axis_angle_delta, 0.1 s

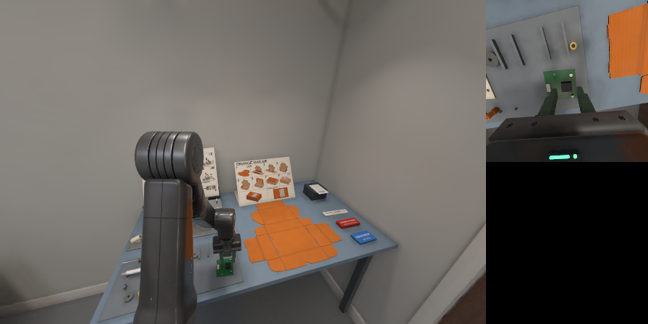R 309 -304 47, 0 0 -100, -52 -85 0, 38. Camera -97 -60 707, 71 -58 -40, -63 -78 0

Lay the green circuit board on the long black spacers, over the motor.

position: 0.0 0.0 -0.3
